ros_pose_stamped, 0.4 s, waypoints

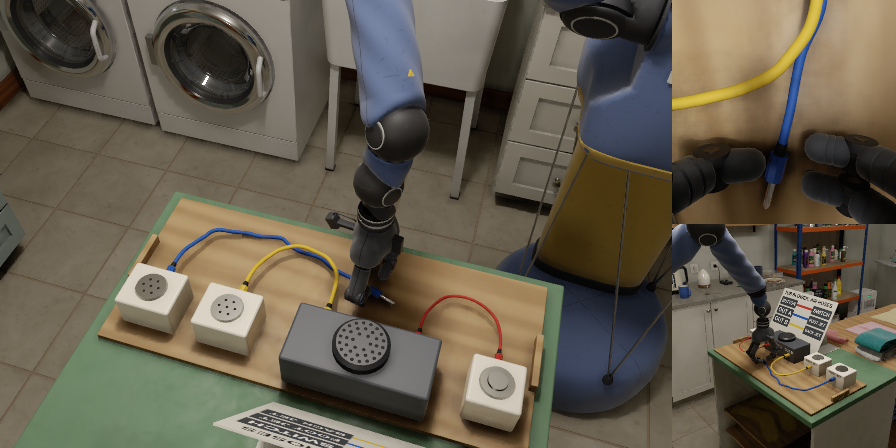R 621 -487 882, 1 0 -100, -99 10 -1, 26, tips 0 -25 159, 15 24 160, -15 24 161. Base. Camera 1268 -310 1858, -60 -23 -77, -36 93 1
pose: {position: {x: 0.6212, y: -0.4869, z: 0.8816}, orientation: {x: -0.669, y: 0.743, z: -0.003, w: 0.006}}
gripper: {position: 0.0265}
thumb: {thumb_x: 0.0000, thumb_y: -0.0250, thumb_z: 0.1586}
index: {index_x: 0.0152, index_y: 0.0241, index_z: 0.1600}
middle: {middle_x: -0.0152, middle_y: 0.0240, middle_z: 0.1605}
base: {forward: 0.0000, left: 0.0000, turn_left: 0.000}

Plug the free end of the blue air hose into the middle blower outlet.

pose: {position: {x: 0.6232, y: -0.4845, z: 0.8628}, orientation: {x: -0.664, y: 0.748, z: -0.005, w: 0.010}}
gripper: {position: 0.0267}
thumb: {thumb_x: 0.0000, thumb_y: -0.0249, thumb_z: 0.1586}
index: {index_x: 0.0152, index_y: 0.0245, index_z: 0.1602}
middle: {middle_x: -0.0152, middle_y: 0.0243, middle_z: 0.1602}
base: {forward: 0.0000, left: -0.0001, turn_left: 0.000}
